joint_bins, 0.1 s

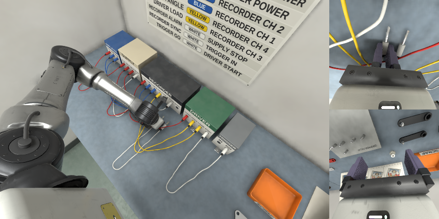R joints 8 83 -23 122 76 -81 35, 356 -446 957, 0 0 -100, 0 100 0, 94. L joints 54 66 -95 128 -141 68 80, 355 294 838, 24 2 -97, 9 -100 0, 12. Torso joints 381. Base. Head 50 62. Camera 202 49 1511, 30 36 -88, 77 -64 0

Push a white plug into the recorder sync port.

128 128 128 128 128 128 128 255 129 128 129 129 130 129 127 0 128 128 128 128 128 128
